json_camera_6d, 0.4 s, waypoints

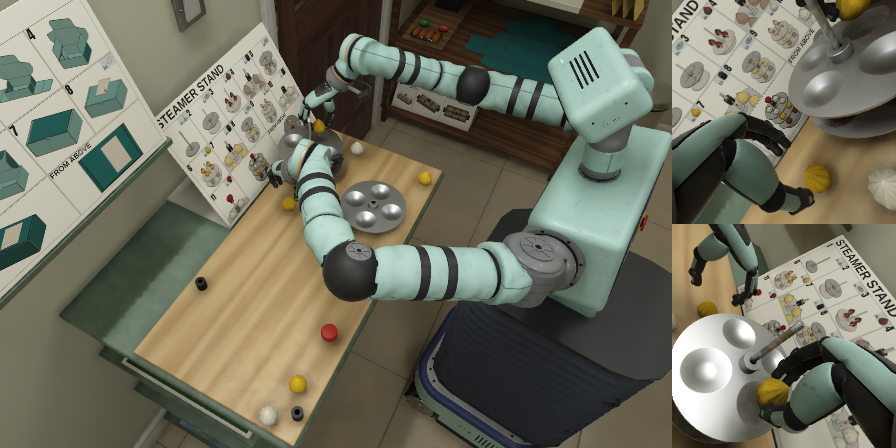R -44 -243 1186, -1 59 81, -99 13 -11, 26, tips 12 18 104, 21 57 105, 5 57 105. L -113 -79 1128, -1 58 81, 73 56 -39, 49, tips 12 -9 104, 20 -70 105, 5 -70 105. Base. Camera 1795, 1 -59 -81
{"right": {"position": [-0.044, -0.243, 1.186], "rotation": [0.172, 0.797, -0.580, -0.985, 0.130, -0.113], "gripper": 0.026, "thumb": [0.012, 0.018, 0.104], "index": [0.021, 0.057, 0.105], "middle": [0.005, 0.057, 0.105]}, "left": {"position": [-0.113, -0.079, 1.128], "rotation": [0.682, -0.590, 0.431, 0.731, 0.558, -0.392], "gripper": 0.049, "thumb": [0.012, -0.009, 0.104], "index": [0.020, -0.070, 0.105], "middle": [0.005, -0.070, 0.105]}, "base": [0.000, 0.000, 0.000]}

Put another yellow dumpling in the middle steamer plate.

{"right": {"position": [-0.044, -0.244, 1.186], "rotation": [0.172, 0.796, -0.580, -0.985, 0.130, -0.114], "gripper": 0.012, "thumb": [0.013, 0.030, 0.102], "index": [0.020, 0.052, 0.104], "middle": [0.005, 0.050, 0.102]}, "left": {"position": [-0.113, -0.081, 1.129], "rotation": [0.682, -0.591, 0.431, 0.731, 0.558, -0.392], "gripper": 0.049, "thumb": [0.012, -0.008, 0.104], "index": [0.020, -0.070, 0.105], "middle": [0.005, -0.071, 0.105]}, "base": [0.001, 0.000, 0.001]}
